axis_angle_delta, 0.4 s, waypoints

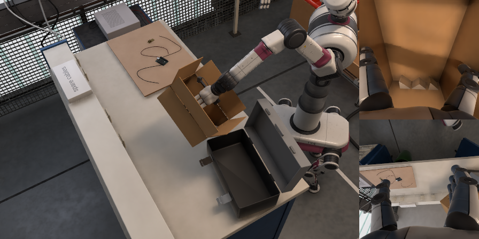R 459 -170 1336, 22 22 -95, -71 71 0, 126, tips 0 -75 145, 23 74 147, 0 74 147, -23 74 147. L 626 526 1200, 63 11 -77, -32 -87 -38, 126, tips 0 91 131, 23 -95 136, 0 -95 136, -23 -95 136. Camera 310 1575 2525, 22 -57 -79, -96 -28 -7

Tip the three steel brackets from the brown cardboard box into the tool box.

right position: 0.0 0.0 0.0; index: 0.0 0.0 0.0
left position: -1.3 5.2 1.5; rotation: 0.88 0.23 0.41 16.9; thumb: 0.0 3.3 -3.7; index: 0.0 -1.7 -2.1; middle: 0.0 -1.7 -2.3; ring: 0.0 -1.8 -2.1
